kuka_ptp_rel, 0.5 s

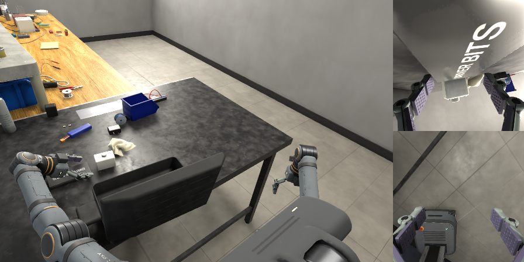R joints 57 0 59 0 -116 0, 641 -216 740, 0 0 -100, 0 -100 0, 106. L joints 51 60 32 85 -87 90, 563 631 805, 67 -42 -61, 63 76 17, 86. Torso joints 473. Camera -96 154 1542, 81 5 -59, 12 -99 8

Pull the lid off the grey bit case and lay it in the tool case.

R: GRIP(106.0)
L: PTP_REL {A1 0.66, A2 -0.22, A3 -0.37, A4 -1.10, A5 -0.23, A6 -0.06}
L: GRIP(57.9)
